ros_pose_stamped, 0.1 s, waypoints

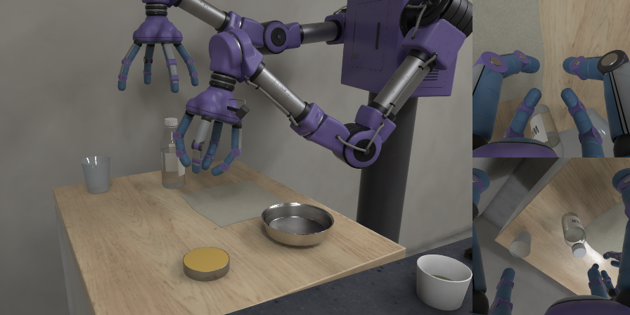R 737 0 275, 0 0 -100, -36 93 0, 195, tips 0 -110 179, 109 0 179, 0 109 179, -109 0 179. L 646 291 116, 27 11 -96, 36 91 20, 52, tips 0 36 179, 36 0 179, 0 -36 179, -36 0 179. Camera 721 1176 401, -17 -94 -29, -99 17 0
right_pose: {position: {x: 0.7373, y: 0.0003, z: 0.2749}, orientation: {x: -0.183, y: 0.983, z: 0.000, w: 0.000}}
right_gripper: {position: 0.1954}
right_thumb: {thumb_x: 0.0000, thumb_y: -0.1096, thumb_z: 0.1789}
right_index: {index_x: 0.1094, index_y: 0.0000, index_z: 0.1790}
right_middle: {middle_x: 0.0000, middle_y: 0.1094, middle_z: 0.1790}
right_ring: {ring_x: -0.1094, ring_y: 0.0000, ring_z: 0.1790}
left_pose: {position: {x: 0.6464, y: 0.2911, z: 0.1160}, orientation: {x: 0.195, y: 0.969, z: 0.080, w: 0.125}}
left_gripper: {position: 0.0517}
left_thumb: {thumb_x: 0.0000, thumb_y: 0.0358, thumb_z: 0.1787}
left_index: {index_x: 0.0356, index_y: 0.0000, index_z: 0.1787}
left_middle: {middle_x: 0.0000, middle_y: -0.0355, middle_z: 0.1787}
left_ring: {ring_x: -0.0355, ring_y: -0.0001, ring_z: 0.1787}

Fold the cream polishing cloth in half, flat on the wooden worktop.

left_pose: {position: {x: 0.6522, y: 0.2927, z: 0.0861}, orientation: {x: 0.195, y: 0.970, z: 0.080, w: 0.125}}
left_gripper: {position: 0.0514}
left_index: {index_x: 0.0362, index_y: 0.0000, index_z: 0.1787}
left_middle: {middle_x: 0.0000, middle_y: -0.0362, middle_z: 0.1787}
left_ring: {ring_x: -0.0362, ring_y: 0.0000, ring_z: 0.1787}
